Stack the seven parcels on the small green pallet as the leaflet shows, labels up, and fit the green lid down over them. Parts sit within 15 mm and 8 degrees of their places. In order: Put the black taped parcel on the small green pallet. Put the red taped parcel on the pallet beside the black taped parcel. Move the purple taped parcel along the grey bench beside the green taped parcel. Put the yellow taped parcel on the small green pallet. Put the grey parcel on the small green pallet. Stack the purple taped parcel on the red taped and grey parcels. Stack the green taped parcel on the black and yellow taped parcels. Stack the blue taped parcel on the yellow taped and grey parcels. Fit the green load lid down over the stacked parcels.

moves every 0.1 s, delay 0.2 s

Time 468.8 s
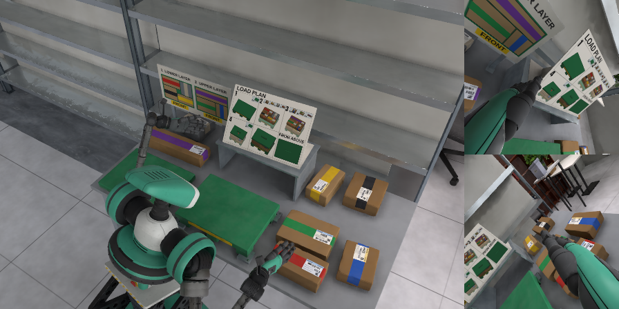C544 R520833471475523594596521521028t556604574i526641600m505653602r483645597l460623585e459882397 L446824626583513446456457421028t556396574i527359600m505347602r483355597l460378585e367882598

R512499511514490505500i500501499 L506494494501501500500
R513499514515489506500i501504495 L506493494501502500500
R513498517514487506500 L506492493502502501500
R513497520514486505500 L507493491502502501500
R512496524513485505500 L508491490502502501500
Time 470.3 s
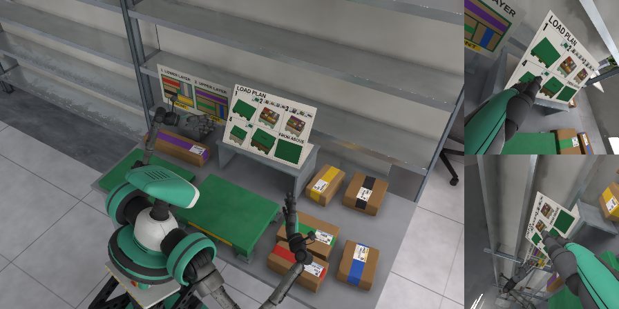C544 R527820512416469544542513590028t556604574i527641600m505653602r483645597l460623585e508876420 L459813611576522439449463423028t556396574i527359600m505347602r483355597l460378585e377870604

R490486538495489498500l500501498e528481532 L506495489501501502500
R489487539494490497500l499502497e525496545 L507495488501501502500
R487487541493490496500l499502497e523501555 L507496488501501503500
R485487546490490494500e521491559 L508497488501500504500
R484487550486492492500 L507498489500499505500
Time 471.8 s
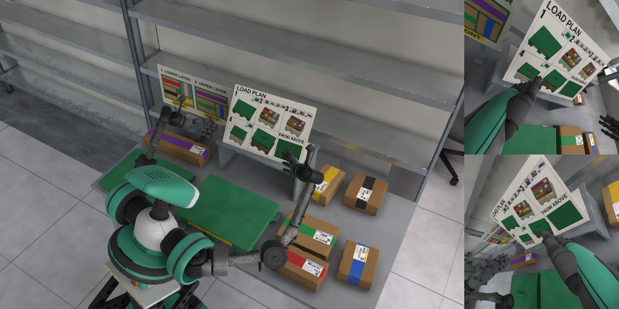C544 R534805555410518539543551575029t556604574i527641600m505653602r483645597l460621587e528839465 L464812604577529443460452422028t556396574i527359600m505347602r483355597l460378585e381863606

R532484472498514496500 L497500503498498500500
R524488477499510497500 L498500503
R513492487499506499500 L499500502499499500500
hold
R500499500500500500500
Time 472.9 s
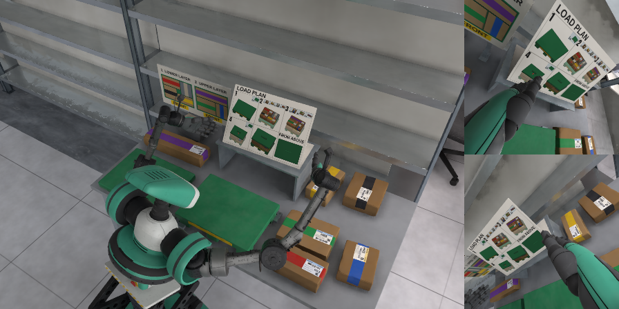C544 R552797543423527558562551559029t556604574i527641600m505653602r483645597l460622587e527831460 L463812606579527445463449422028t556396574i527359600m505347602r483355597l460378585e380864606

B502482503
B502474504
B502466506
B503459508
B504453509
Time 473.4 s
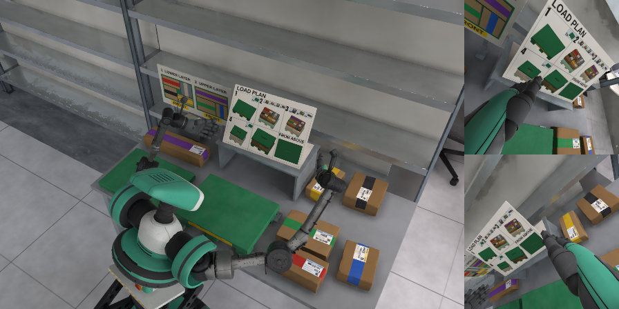C544 R559797539422527557562551560029t556604574i527641600m505653602r483645597l460622587e535831455 L469812601580527446464449422029t556396574i527359600m505347602r483355597l460378585e386864600

L501500499 B505447510
B505441511
B506436512
B506432512
B506428513
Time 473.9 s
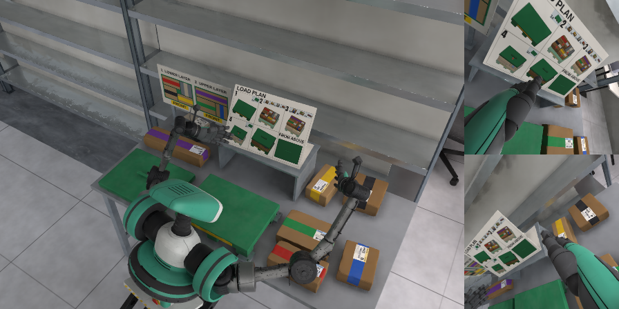C544 R579797527420527554559551562029t556604574i527641600m505653602r483645597l460622587e558831443 L486812586582527449467449421029t556396574i527359600m505347602r483355597l460378585e403864582

Rl500501498 B506425514
Rl500502498 B507424514
Rl500502497 B507423514
R500500500 Li500500499 B507423514
B506423514
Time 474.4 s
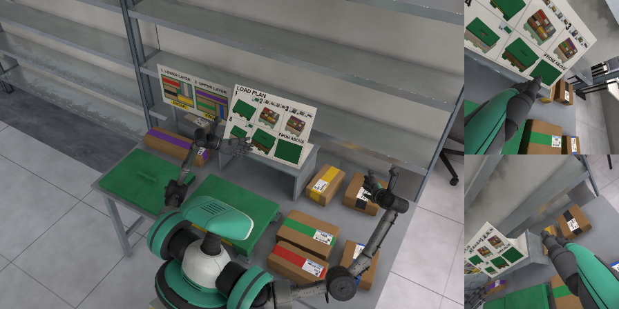C544 R606797513418527550556551565029t556604574i527641600m505653602r483645597l460623586e589831428 L511812567584527453471449419029t556396574i527359600m505347602r483355597l460378585e428864559

B506425513
Li500499499 B506427513
Li500496495 B506431513
B506435512
Li500496495 B505440511
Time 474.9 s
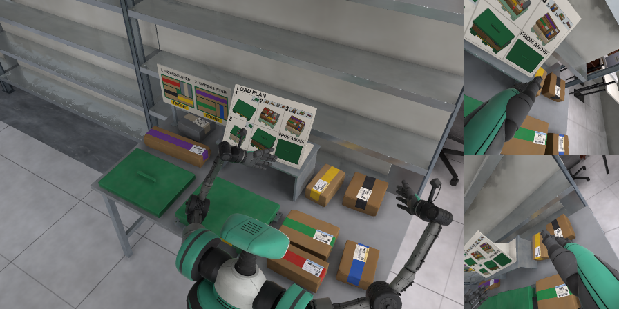C544 R634797499416527546553551568029t556604574i527641600m505653602r483645597l461622587e621831414 L537812549586527457475449418028t556396574i527360602m505347602r483355597l460378585e454864538

B505445510
B504450509
Ri500500499 B504457508
B503464507
B502472505
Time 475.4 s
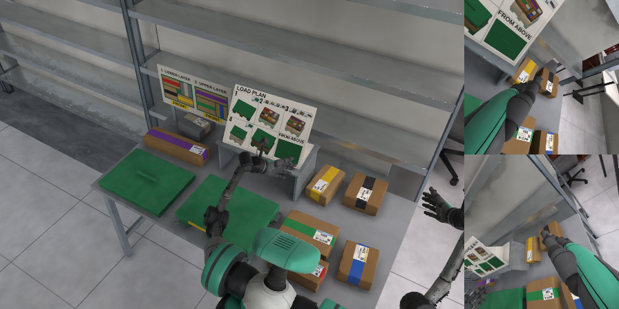C544 R655797491414527543551551570029t556604574i527641600m505653602r483645597l461622587e644831405 L556812537587527460477449417028t556396574i526359600m505347602r483355597l460378585e473864523

Ri500501499 B501479504
Ri500504495 B501487502
hold
Ri500504495
hold
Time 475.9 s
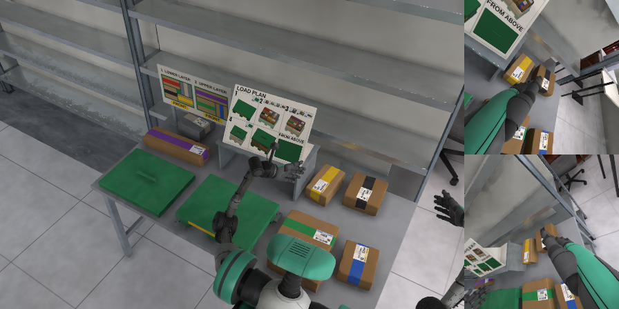C544 R662797488413527542550551570028t556604574i526640601m505653602r483645597l461622587e652831402 L562812533588527461478449417028t556396574i526359600m505347602r483355597l460378585e480864518

hold
hold
hold
hold
R499500501 L500500501
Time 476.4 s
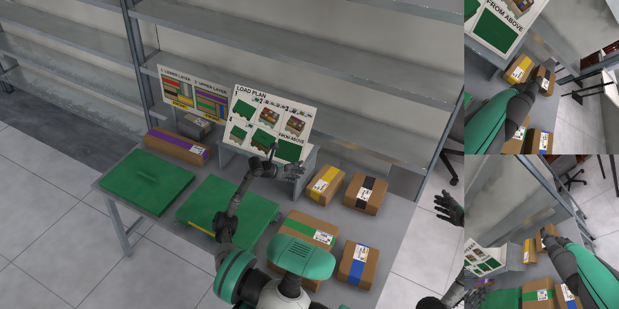C544 R662797488413527542550551570029t556604574i526641600m505653602r483645597l461622587e652831402 L562812534588527461478449417028t556396574i526359600m505347602r483355597l460378585e480864518

R499505506501501500500 L506503503500499500500
R498511514501503500500 L514507507500498500500
R497518524501505500500 L524512513500497500500
R496522532502506500500 L532515517500496500500
R495527539503507499500l499501498 L537518520500495500500
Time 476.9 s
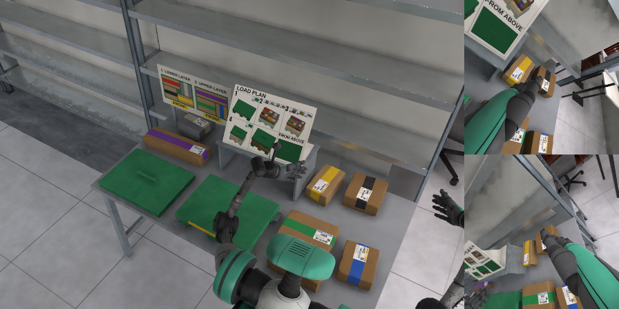C544 R661801493415526546553550569029t556604574i526641600m505653602r483645597l461622586e653834402 L567815537589527463480449416028t556396574i526359600m505347602r483355597l460378585e482865518

R495530543503508499500l499502497 L541519522500494500500
R494531545503508499500 L543520524500493500500
R494531546503508500500l500502497 L543521524500493500500
R494532546503508499500 L543521524500494499500
R494532545503509499500 L543520524501494499500
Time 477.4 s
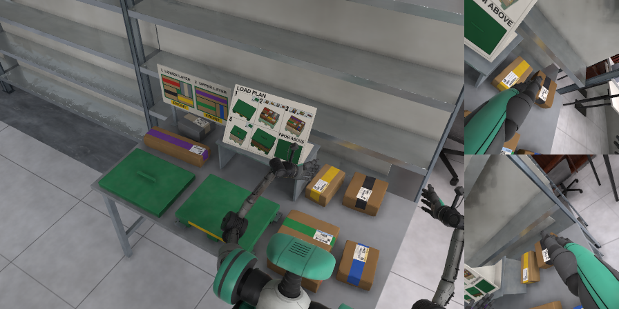C544 R657816515422524557561546564029t556604574i526641600m505653602r483645597l460622587e652843407 L587825549592527471488449415028t556396574i526359600m505347602r483355597l460378585e492866518

R494532545503509499500e495512515 L543521523501493500500
R494532545504509499500e494510517 L542522523500493500500
R494534544503508499500 L541523523500493500500
R494536542503508499500 L539525522500494500500
R495539540502508499500 L537529521500494500500
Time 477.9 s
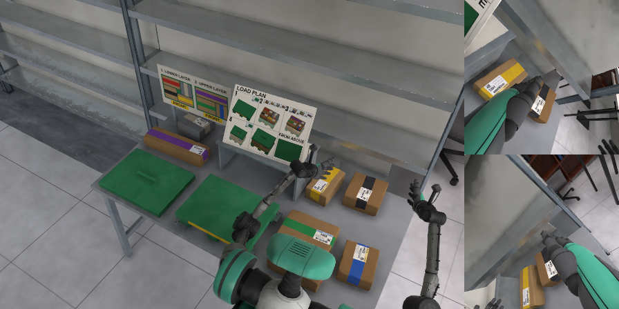C544 R654832538431522569570541558029t556604574i526641600m505653602r483645597l461621587e649849416 L608835563594527480496449414028t556396574i526359600m505347602r483355597l460378585e506865516

R496541538502508499500 L535531520500494499500
R496543535502507499500 L532535518501494499500
R496545531502506499500 L529537516501495500500
R497544525502505499500e489514515 L523538513500496500500
R498540519501504499500 L517534510500497500500
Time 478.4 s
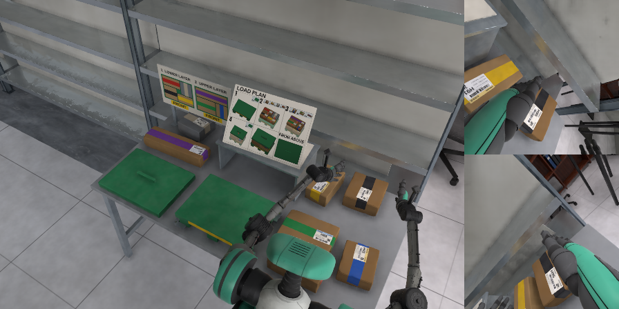C544 R651853557439520577577538552029t556604574i526641600m505653602r483645597l461621587e642857427 L625852573595527487503449414029t556396574i526359600m505347602r483355597l460378585e518864512

R499531512501503499500 L511528507500497500500
R499521507 L506519504
R500511502 L503511501
Li500500499
R500500500499501500500
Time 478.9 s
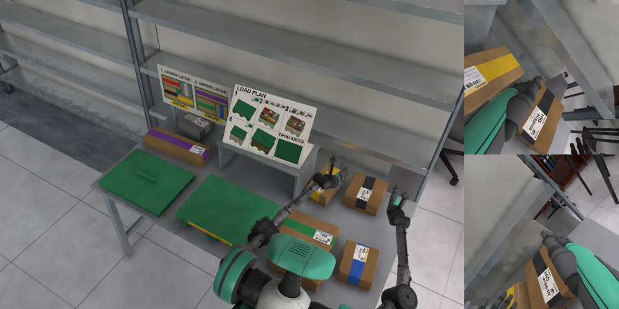C544 R650867564442519579579536549029t556604574i526641600m505653602r483645597l461622587e639861431 L631865577596527491506449414029t556396574i526359600m505347602r483355597l460378585e522866509

L499499500i500500499
Li501496495
hold
R500504500 L500504500
R500511500 L500511500
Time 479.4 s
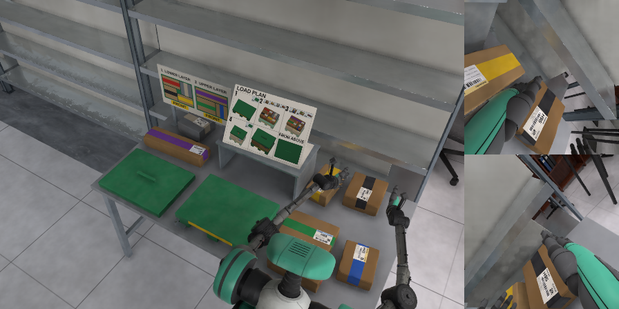C544 R650867564443520580580536548029t556604574i526641600m505653602r483645597l461622587e639861431 L631865577596527491506449414028t556396574i526360601m505347602r483355597l460378585e523866509

R500521501 L500521500i500497496e496507499
R500529502i500500499 L500529501
R500534502 L500534501500499500500
R500537501i500500499 L501534499
R499531501i501504495 L502530499
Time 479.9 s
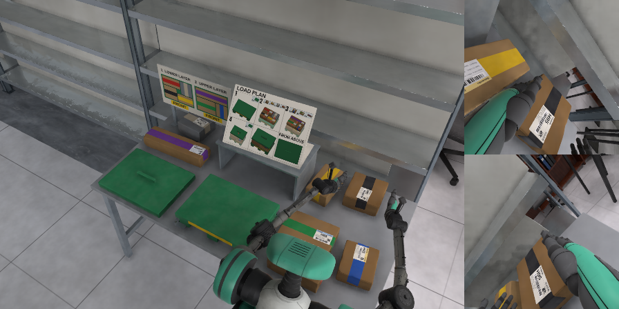C544 R650878564442519579579537549028t556604574i526639602m505653602r483645597l461622587e636866432 L631876578596527491507449414028t556396574i526360601m505347602r483355597l460378585e522870508

R498523501 L502522499
R493513504501499500500 L506513496500500499500
R487505507 L511505492499501499500
R483501509500498500500i500503496 L515500490499502499500
R483499509500498500500l499502497 L514498491
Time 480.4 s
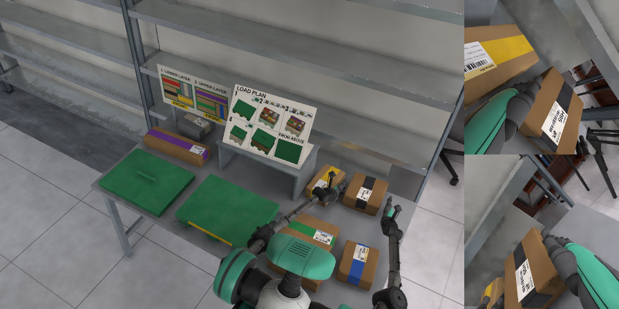C544 R648889566442518579579536550028t556604574i527640601m505653602r483645597l461622587e632870434 L634886576596526491506449414028t556396574i526359601m505347602r483355597l460378585e524873505

R488499507 L512498492
Rr500500501 L509499493i500503503
R492499503l500500499 Li501501500l500499500
Ri500496503l500500499 L506498495499503498500i501504503m499502503r500502502l500499500
Ri501499500m499499502 L505498495i501502501r499502503l500500501
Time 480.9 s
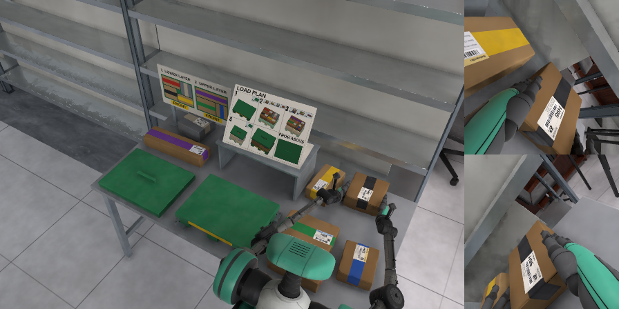C544 R644889568442519579579536549031t556604574i526644596m505654601r483646597l460623586e631870435 L637886575596527492507449414031t556396574i526355595m505345600r483354596l460377584e526871504

Ri500496503r499498502l499500498 Li501504503m499503504
R492498502i501499499m499498502 L506497494i501505503l500502502
R492491502501497502500i500496503m500497503l499500498e503496500 L508491492l501503503
R492482502i501499499r499500500l499501497e505492499 L511483491i502503501m500504504r500502502
R492471502i501496502m500498502r500499500l500500497 L510471491i502502501l501502502
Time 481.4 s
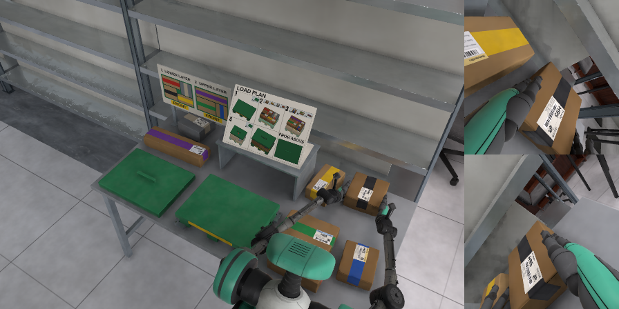C544 R644888568442520579579536549030t556604574i526644597m504654601r482645597l460622586e632870435 L637886575596527492507449414032t556396574i526355594m504344600r482353595l460376584e527871504

R490461501i502497501l500501497 L508460491i502503503
R489457501i502499499m501497503 L505457492m501505506r502505505
R490458501i502500497m502496505r502498502l501498501 L505457494i501504505m502506506r502505506
R491459502i501498501r502495506l501499501 L505460495m502506507r502505506e503481504
R492461502i499499503m503495506r503494508 L505462495i499502504l501503503
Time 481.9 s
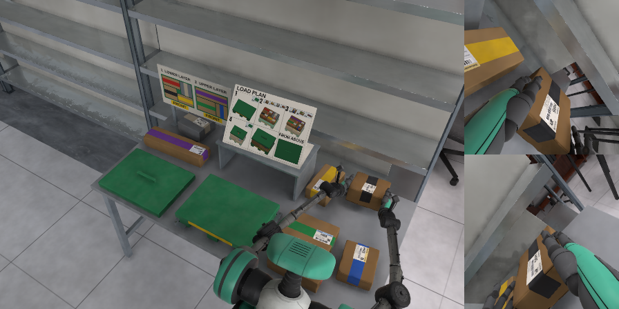C544 R644873568442520579579537549032t556604574i528644594m503657597r481648592l459625580e635863434 L639871574596527491507448415031t556396574i529356594m503344599r481353595l460376583e528865506

R491466502m503494508r503493509l502498503 L504467494i499499501r502506507l501503504
R491473501m503493508l502498504 L504473494m502507508r503507507
R491483501m502492509l501497504 L504483494i499499499m503508508r503507508
R491490502m502491510r503494507l501497504 Lm503508509l500503504
Rm502491510r503494508l501497504 Lm503508509l500503504
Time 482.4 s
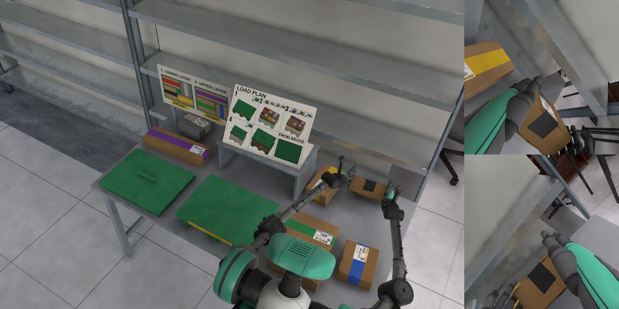C544 R645861568442520579579537549031t556604574i527643597m504656598r481648594l460625581e636858435 L639859574596528491507448415030t556396574i527357597m503345600r481354596l460377584e529858507

Rr503493508l501497504 Lr503507508
Rm502490510r503492509l501497505 Ll500502503
Rm502490511r503493508 Lm503509509r503507508
Rr504492509l501497505 Ll500503503 B499500500
Rr504491509l501496504 Lm503509509r503507507 B497500500
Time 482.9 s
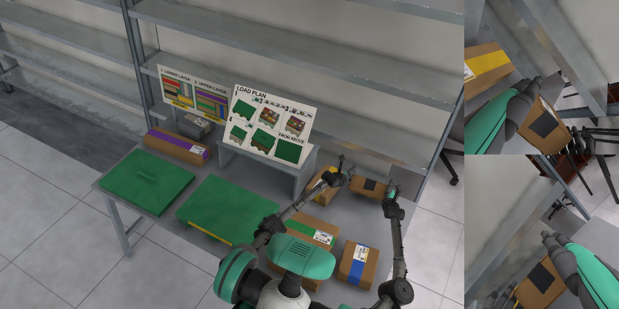C544 R645861568443520579580537548030t556604574i527643597m505655600r482647595l460624583e636858435 L639859574596528491507448415030t556396574i527357596m504346601r482354597l460377586e529858507

Rm502490511l501496505 B496500500
Rm501489511r503491509 Lm503508509 B495500500
Rr503492509l500496504 Lr503506506l500501500 B493500500
Rr502491510 Ll500501500 B492500501
Lm502508508l500501500 B491500501
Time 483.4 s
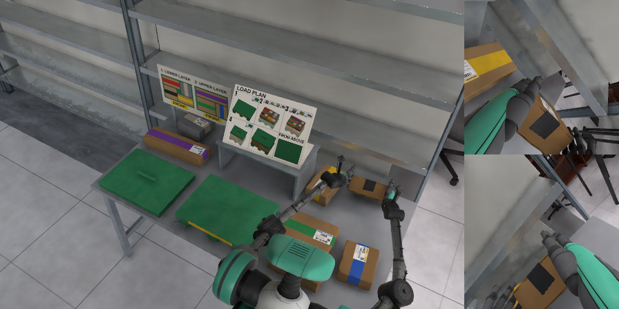C544 R644861566443521579580536548030t556604574i527643597m505654602r483645597l460623585e635858433 L637859573596528492508448415030t556396574i527357596m505347602r482356598l461378587e528858505

Lm502507507l499501499 B491500501
Lr503505505l499500498 B490500500
Rr502492508 Lm502508508l499499497 B489500500
Rm501491509 Ll499499497 B488500500
Ll499498496 B489500501
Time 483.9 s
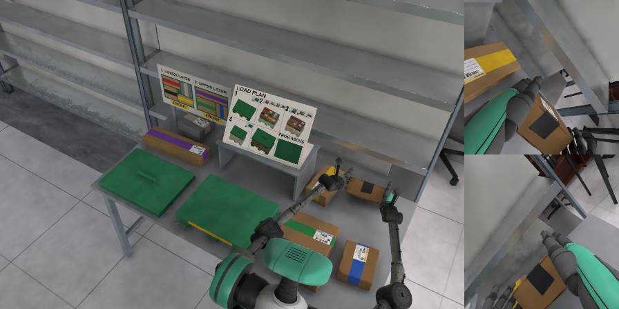C544 R641861562443521579580536548030t556604574i527643597m505653602r483645598l460622585e633858429 L634859569596528492508449415030t556396574i527357596m505346601r483355597l460378586e525858501

Lr502506506l499498495 B489500501
R488496503m501491509l501497503 Lr502506507l499497495 B489500501
Ll499497494 B489500500
Rl501497504 Lm502510510l499498494 B490499500
Rl501498503 Lm502511511r502508509l499498494 B491500500
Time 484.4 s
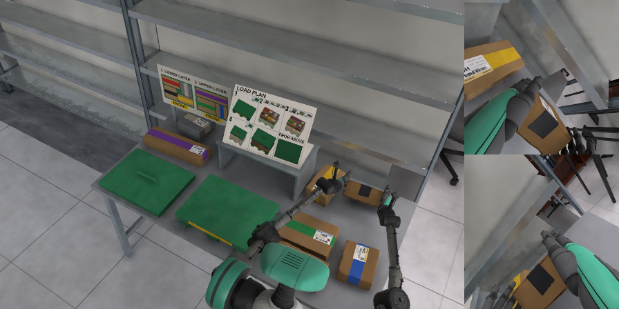C544 R637861558443521579580536548029t556604574i527643597m504653602r482644598l460622586e629858425 L631859565596528492508449415031t556396574i527357596m504345600r483353595l460375583e522858497

Rm501492509r503493507 Lm502512512l500500499 B492500501
Rl501498502 Ll501502503 B493500501
Lm502512513r501508509l501503505 B494500501
Rm501493508r503493507 L506494492500503497500m502513513l500502503 B496500500
Rl502499502 Lr501510510l500502503 B497500500
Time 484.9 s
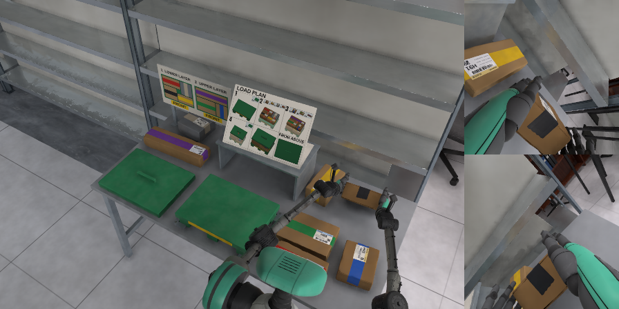C544 R635861555442521579580536548030t556604574i527643597m504653603r482644598l460622586e627858422 L628859561596528492508449415031t556396574i527357596m505345600r483353595l460375582e520858493

Rm502492509 L506495492m502513513l500502503
Rm502491509r503493507 Lm502513513r501509509 B495500500
Rm502492508l501498502 Lr501509509l500499500 B485500500
Rm502491508 Ll500500501 B471500501
Rm501493507l500499501 Lm501513512l501501501 B457500502
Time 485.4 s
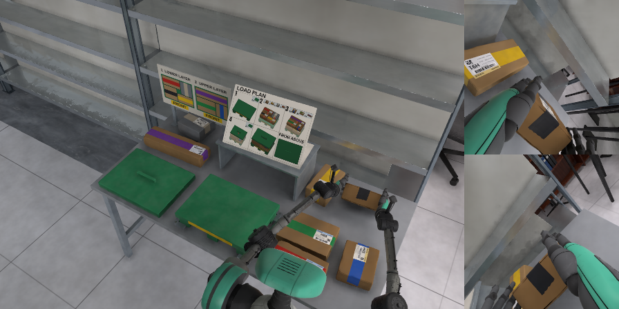C544 R634862553443521579580537548030t556604574i527643597m505654602r483645597l461623585e626858419 L627859559596528493509449414030t556396574i527357596m505346602r483355597l460377584e518858491

Rm501491508l500498501 Lm501513512l500501500 B446499503
Rl500498502 Ll500499499 B439499503
Lm501512512l500500501 B436499504
Rm502490509r503492508l500497503 Ll500501501 B436500503
Rm502491509l500497503 Ll500501500 B441500503
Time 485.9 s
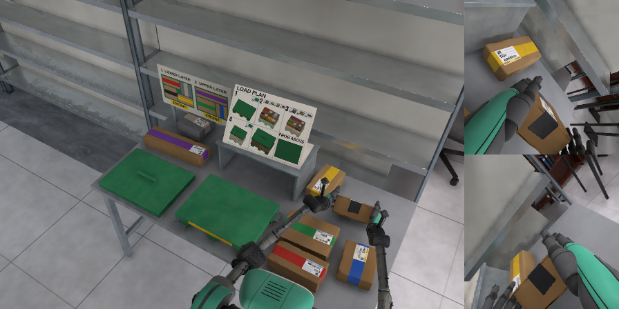C544 R618861530442521579579537549030t556604574i527643597m504654601r482645597l460623584e611858397 L611859537596528494510449414030t556396574i527357596m504347602r482355598l460376584e503858468

Rm502492508r503492508 Ll500501500 B449500502
Rm500493508l501497503 Lm502512511 B461500502
Rm498494506 Lr501507508l500499499 B475500501
Rm498495506r505491510
Rm497495505l502497504 Lm500510510r500507507
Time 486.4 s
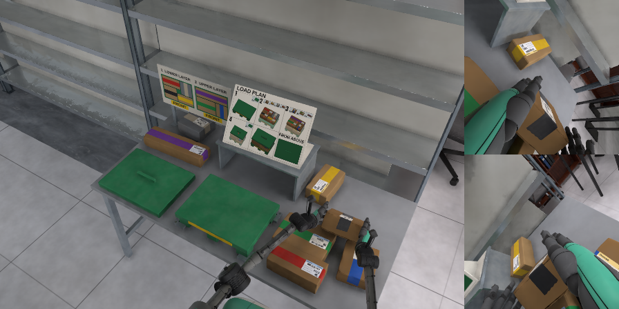C544 R604860511441521578579536550028t556604574i527643597m507650605r481646596l459623584e599858378 L597858518596528494510450414029t556396574i527357596m506348604r483356598l460377586e490858448

Lm499510510r500508508l500500499
Rm496495505r505490510 Ll499500499
Rm495497504r505490510 Lr499507507l499501499
Rm495497503r506490511l501498503 Lm498510510r499507507l500501500
Rm494497504 Lr499507507l500500498
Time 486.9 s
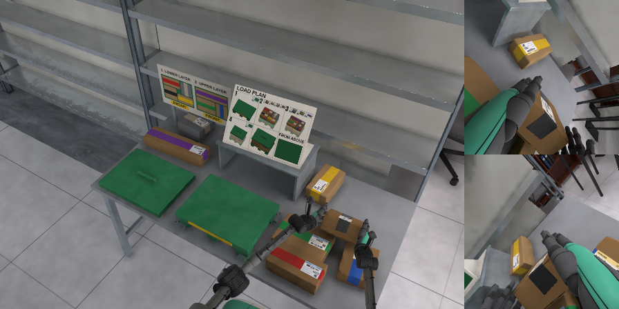C544 R604861511441521578579536550028t556604574i527643597m507651605r481646596l460623585e599858378 L597858518596528494510450414029t556396574i527357596m506347603r483355598l460377585e490858448

Rm494497503 Lm498510509l500499497
Rr506489511 Lm497510509r498507506l500498496
Rm494496504 Ll500498495
Rm494497503l502497503 Lm497509509l500498495
R487495499502495502500r507489511 L508495486498500497500r499508508l499497494
R485493494502492503500m494498502 L510493478498497497500l499497494
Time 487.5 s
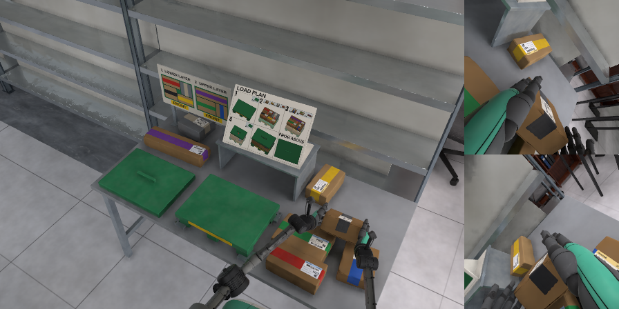C544 R604861511441521578579536550029t556604574i527643597m505652603r481646596l460623585e599858378 L598858518596528494509450414029t556396574i527357596m505347602r482355597l460376584e490858448

R481490487502487503500 L506490469498494497500l499497493
R477486482502483503500r507488512 L499486463497491497500r500508509l500498495
R473482477502479502500r507487513 L493484459497487496500l500498494
R470480474502477502500m496497503r507486514 L489483457497485496500m497512512l500498494
R470481475502477503500r507485515l502496505 L489484459497486496500r500510512l499498495
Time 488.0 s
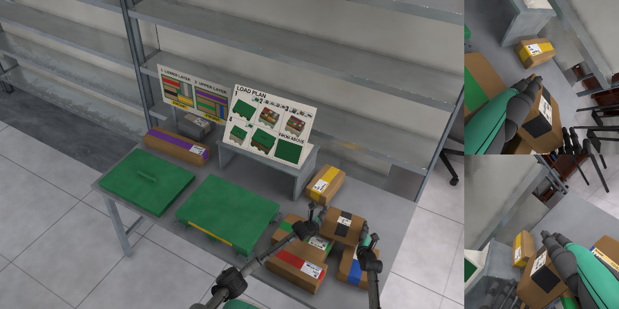C544 R601859504431521570572537559030t556604574i527643597m503653602r481648594l460624584e603859373 L596855510595529508522450416030t556396574i527357596m505345600r482353594l459373579e486865448

R472483478502479503500r508484516 L491485464497487496500r501511512l499499496
R476486483502482503500m497499501r508483516 L495489471498490496500m496513513r501513513l499499496e504504496
R478489488502485503500r508483517 L499491477498494495500r501513514l500499497e504502497
R481492493502488503500r508482517l503495506 L502493484498498495500m496514513r502513514l500499497
R484494498 Lr502514514l501502502
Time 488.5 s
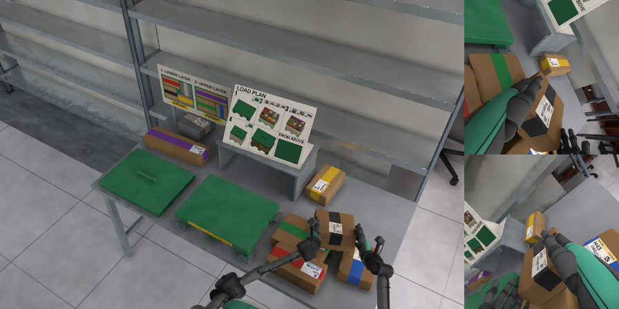C544 R595853492416522550554537576029t556604574i527643597m504652604r482648594l460624584e605860369 L588850496590529534544450426030t556396574i527357596m505345600r481352594l459372577e487869446

Rm497500500r508481518 Lm497514514r503513514l501502503
Rr508480518l502494506 Lm497514514r503514514l501502503
Rr507480519 Lr503515514l500502501
Rm497501499r507479519l501494507 Ll500502502
Rl501494507 Lm497514513r504515514l500503502 B501500502
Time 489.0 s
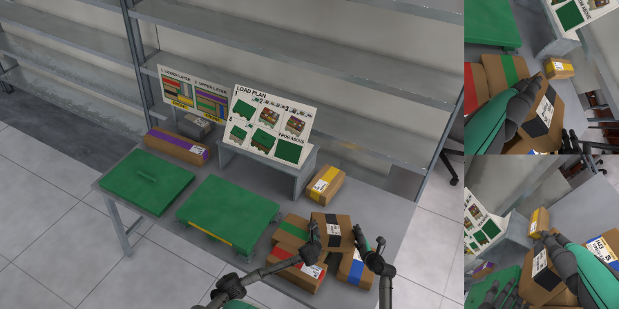C544 R594852490414523546551536578029t556604574i527643597m504652604r482648594l461624584e605860369 L587850494588529537547449428030t556396574i527357596m504346602r481354596l460374581e487869446

Rm497501498r507478520 L509496494r504515514l501502502 B501500504
Ll500502500 B502499507
Rr507477520l501493507 Ll500501500 B503499510
Rr507476521l501493508 Lm497512511r504514514l500500498 B505499513
Rm497501499l501492508 Ll500502501 B506499514
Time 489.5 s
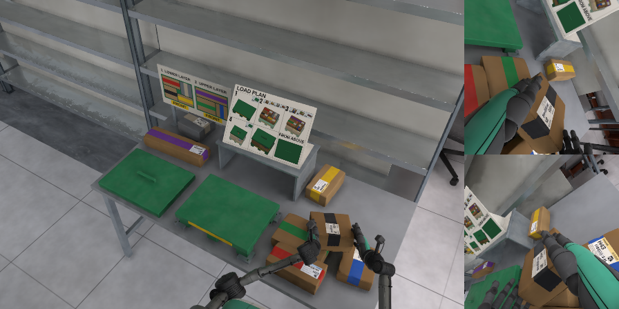C544 R592851492414523545550536579029t556604574i527643597m504652603r482648594l461624584e605860371 L585849496588529539548449429029t556396574i527357596m504348603r481355597l460375582e486869447

Rr507476521 Lm497512511 B506499516
Rr507475521l500493507 Lr504515514l501503503 B506499517
Rr507475521 Ll501503504 B506499518
Rm497502498r507474521 Lr505515514 B507498518
Rm498502498r507474522 Lm497511511r505516514l500503504 B507498518
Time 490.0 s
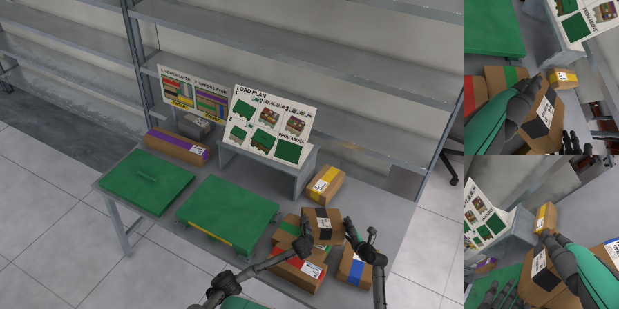C544 R585852501411523540546536581029t556604574i527643597m504652603r482646595l460622586e605860380 L578849504585529543552449432029t556396574i527357596m504347603r482354597l460375581e482869449

R483497501501494505500m498502498 Ll500503505 B506499517
Rr507474522 B505499515
Lr504516515l500504506 B505499514
Rm498501498 Ll500505506 B505499512
Rl501495505 B504499510
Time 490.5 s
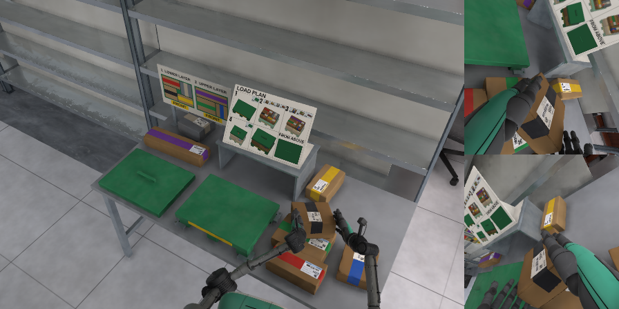C544 R578852509409523535542536583030t556604574i527643597m504654601r482646596l460622586e604860390 L570849512582530548556449435029t556396574i527357596m504347603r482355597l460375582e477869451

Rm499500499r507474521 Lm497511510l500504505 B503499507
Rm499500500 Lm497510510
Rl500495505 Ll500504505 B500500502
Rr507473521 Lm497510509l500505506 B500500503
Rm499499502 Lm497510509l500506507 B502500505
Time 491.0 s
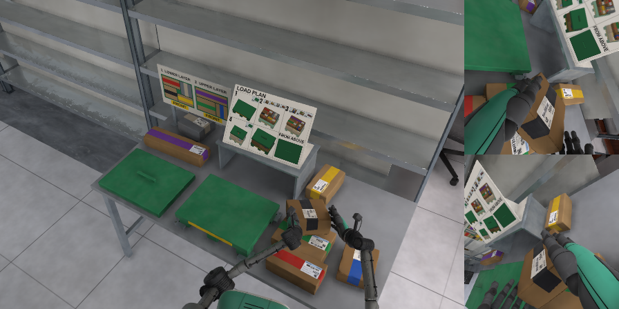C544 R575852512409523533540536584030t556604574i527643597m504655600r483646596l461622586e604860393 L567850515581530550558449436029t556396574i527357596m504347603r482355597l460375582e476869452

Lr505516515 B503500507
Rr507473521l500496504 Ll501507508 B504499510
Rm499498502 Lm497509509r505516515 B504499512
Rr506473521 Ll501507508 B505499514
Rl499496504 Lr505516514l501507508 B506499516
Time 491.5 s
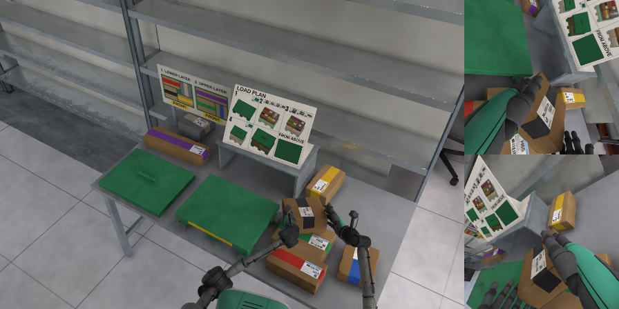C544 R571852515408523531538536585030t556604574i527643597m504654601r483646597l461622586e603860398 L562850518580530552560449438029t556396574i527357596m504348603r482355598l460376583e473869453

Rm499499501 Lm498508508l501508508 B507498517
Ll501507508 B507499518
Rr506471522 Lr505513511l501506506 B506499519
Rr505471523l499495506 Lr505512510l501504504 B506499520
Lr503510508l501505505 B506499519
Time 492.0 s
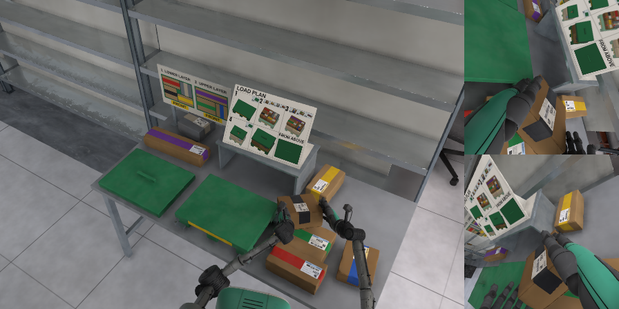C544 R566850521407525529536534587030t556604574i527643597m505653602r485648594l460624584e603859406 L556848523578529556562449441027t556396574i527357596m503352608r484360603l460380588e469868454

Rr502471524l500493507 Lm501500500l501504503 B506500518
Rm495499501r502471525l501493508 Lm501499499r501507506l501503503 B505500515
Rr500471525l501492509 Lm502496497r501506505l501501501 B505499513
Rr497470526 Lm502494494r500505504l501500500 B504499511
Rr495470526l499491510 Lm501495494r500504504l501501501 B502500509
